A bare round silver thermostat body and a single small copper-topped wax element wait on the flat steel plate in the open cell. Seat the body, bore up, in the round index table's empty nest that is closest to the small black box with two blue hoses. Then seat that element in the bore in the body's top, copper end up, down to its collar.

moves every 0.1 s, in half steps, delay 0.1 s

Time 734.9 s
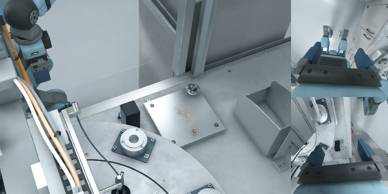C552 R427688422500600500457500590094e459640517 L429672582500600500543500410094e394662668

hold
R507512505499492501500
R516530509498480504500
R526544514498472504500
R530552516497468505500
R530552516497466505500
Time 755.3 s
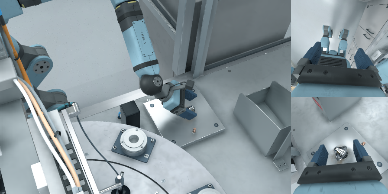C552 R542759444579561494492500400072e468675520 L429672582500600500543500410094e394662668

R501496507502490536500
R500494508501488534500
R497492508501484534500
R500492508500482533500
R500494506497482532500
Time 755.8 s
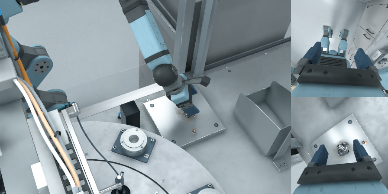C552 R542757446552585503505500400072e469664513 L429672582500600500543500410094e394662668

R498494507497480532500
R498494507497478530500
R500494506496478528500
R500494506493476528500
R501494504491474526500
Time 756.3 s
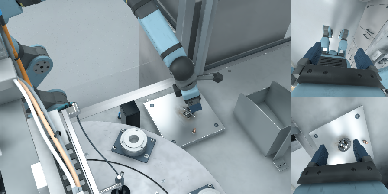C552 R541755448525597507524500403072e470668512 L429672582500600500543500410094e394662668

R501494504493474525500
R503496503492474524500
R503502500490474522500
R502506496489472521500
R500508494488472519500
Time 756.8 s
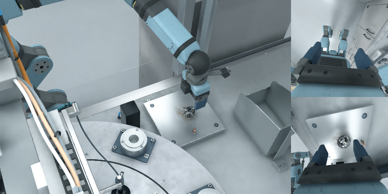C552 R542755448503600502546500411072e471673511 L429672582500600500543500410094e394662668

R499508493488472519500
R499508493486472518500
R499506496488474513500
R500504497491480511500
R499502499495488507500
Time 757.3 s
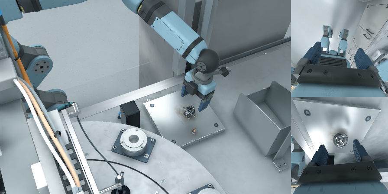C552 R542757447487598488567500426072e472681510 L429672582500600500543500410094e394662668

R499502499
hold
hold
R500522500
R501542499
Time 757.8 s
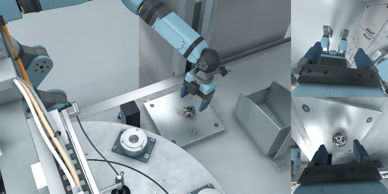C552 R542759447485598486571500430072e472683510 L429672582500600500543500410094e394662668

R501550499
R500546500
R499534501
R501520501
R501508501
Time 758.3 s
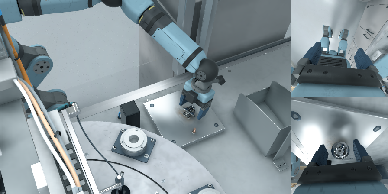C552 R542769447485598486571501430072e472690508 L429672582500600500543500410094e394662668

R499504499
hold
R500500500
R500500500500500500460
R500500500500500500460
R500500500500500500460
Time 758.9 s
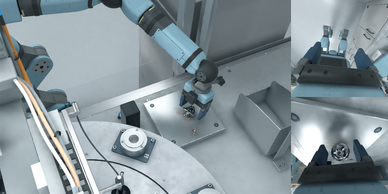C552 R542770446485598486571501430066e472690508 L429672582500600500543500410094e394662668

R500500500500500500460
R500500500500500500490
R500500500500500500490
R500500500500500500490
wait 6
R497474503501506499500
R493450507505514493500
R485436513509520489500
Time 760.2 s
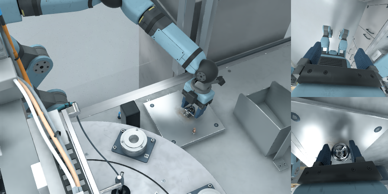C552 R541768446485598486570501429052e472688509 L429672582500600500543500410094e394662668

R478438514512526487500e489428523
R471440510511530485500
R467444508511530485500
R461444505509530484500
R459446502508530482500
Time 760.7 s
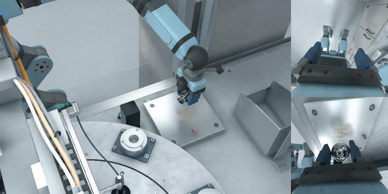C552 R534750450499600500548500412052e468666517 L429672582500600500543500410094e394662668

R455448497508530482500
R451452496507530483500
R447454491505530482500
R444456488505530482500
R440460484502528482500
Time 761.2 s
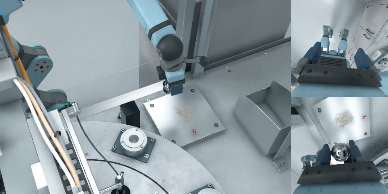C552 R520736448518598504520500402052e460650524 L429672582500600500543500410094e394662668

R439464480502530482500
R438466475501530480500
R435470469500530482500
R434474465498530480500
R433476461497528481500e485468498
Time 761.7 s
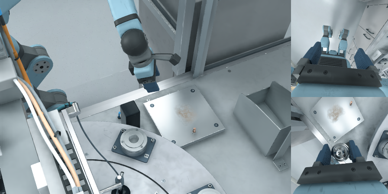C552 R505727442534594498494500400052e454641527 L429672582500600500543500410094e394662668

R433480452497528481500e491472490
R434486444495530480500e500484482
R440494433494530481500e511496474
R453502424492530483500e523508463
R478512412492530483500e537524451
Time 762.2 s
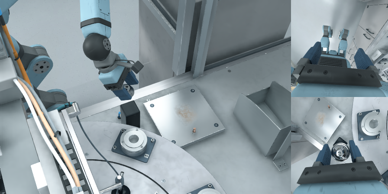C552 R485723426550584481464500407052e455636521 L429672582500600500543500410094e394662668

R502520409490530482500e541538447
R524522422489526485500e536542460
R534520442492520488500e528540472
R524512470496512493500
hold
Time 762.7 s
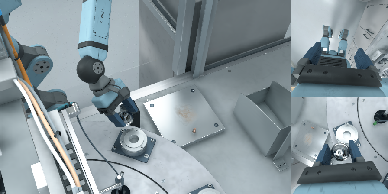C552 R488728406554575463444500417052e463645511 L429672582500600500543500410094e394662668

hold
hold
hold
hold
hold
R501500501
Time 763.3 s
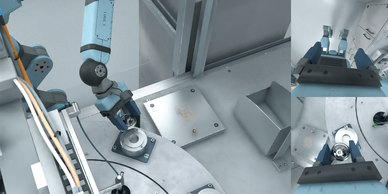C552 R489728405555575462443500418052e463645511 L429672582500600500543500410094e394662668

hold
hold
hold
R508500485501500504500
R516500470504500507500
R519504464508500509500e507486451
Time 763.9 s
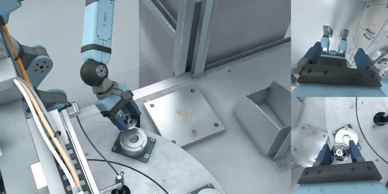C552 R490728404554576463443500418052e464645510 L429672582500600500543500410094e394662668

R519506464508500509500e507486451
R516508470505500509500e507496459
R514510477504500507500e507502469
R508510488e505504482
R502510496
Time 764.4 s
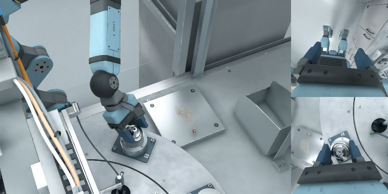C552 R495730396547582467443500418052e466644498 L429672582500600500543500410094e394662668

R500506497499500499500
R500506497497500497500
R501506499496500496500
R500506500495500494500
hold
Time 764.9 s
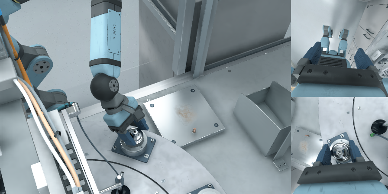C552 R495731395550580466443500418052e467646498 L429672582500600500543500410094e394662668

hold
hold
R501502501504500504500
R501498501508500509500
R501500501
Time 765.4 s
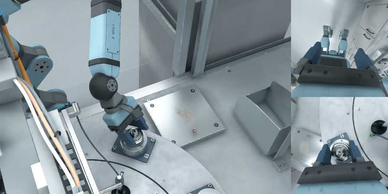C552 R495731395549581466443500418052e466644497 L429672582500600500543500410094e394662668

R500502500
R500504500499500499500
R500504497497500497500
R501506499496500496500e501504501
R500506500496500496500e501504504
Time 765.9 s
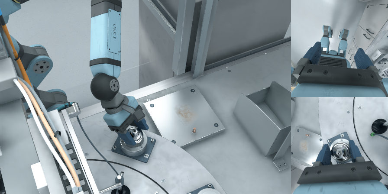C552 R495731395549581467443500418052e467645497 L429672582500600500543500410094e394662668

R500504500496500496500e501506504
hold
hold
hold
R500506503499500496500
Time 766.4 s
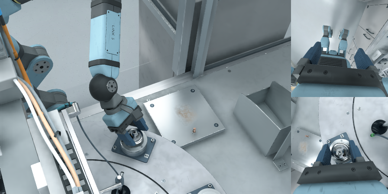C552 R494732395551579465443500418052e467645498 L429672582500600500543500410094e394662668

R498512504496500493500
R500514503495500491500
R499512501495500494500
R499508501
hold
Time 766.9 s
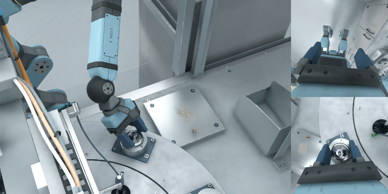C552 R494734395555575462443500418052e468650500 L429672582500600500543500410094e394662668

R500502500
hold
R500502500500500500515
R500502500500500500512
hold
hold
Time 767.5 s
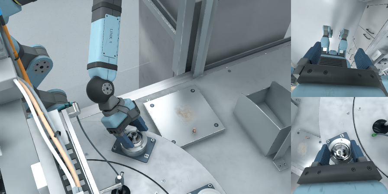C552 R494734395555574462443500418064e468651500 L429672582500600500543500410094e394662668

hold
hold
R508470503501498501500e489468499
R521444511503496503500e478446506
R549452528503494503500e479458519
R576482542503492503500e487484522
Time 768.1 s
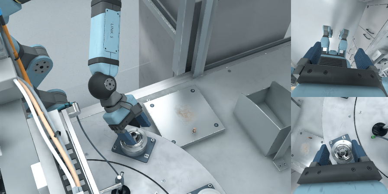C552 R496729396555575463444500417064e466645501 L429672582500600500543500410094e394662668

R592514549504490504500e498506518
R591536548503490506500e506522513
R585546544503490506500e511532509
R581552546504490504500e514538504
R577560544504490504500e517546498
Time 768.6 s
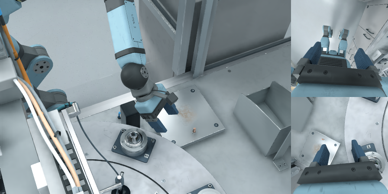C552 R521734410554579471453500412064e467649505 L429672582500600500543500410094e394662668

R574568541503490506500e517548495
R570574539501490504500e519554491
R566574538503490503500
R555566531503490503500
R543556524503492503500
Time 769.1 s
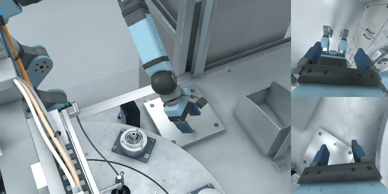C552 R541753421552582478461500408064e471664503 L429672582500600500543500410094e394662668

R523532514501496501500
R507510505
hold
hold
hold
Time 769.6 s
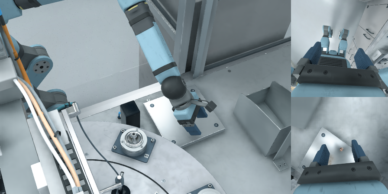C552 R545759424552583480464500407064e472668503 L429672582500600500543500410094e394662668

hold
hold
R499498499
hold
hold
hold
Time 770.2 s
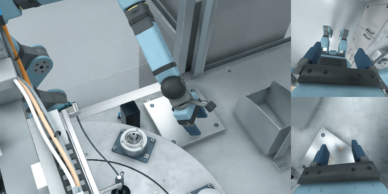C552 R545759424552583480464500407064e472668503 L429672582500600500543500410094e394662668

R500522500500500500468
R501540501
R503540500e505522490
R503528500
R499514501
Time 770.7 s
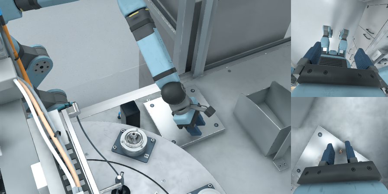C552 R546767424552583480464500407032e473673501 L429672582500600500543500410094e394662668

R497502500
hold
hold
R500500500500500500468
hold
hold
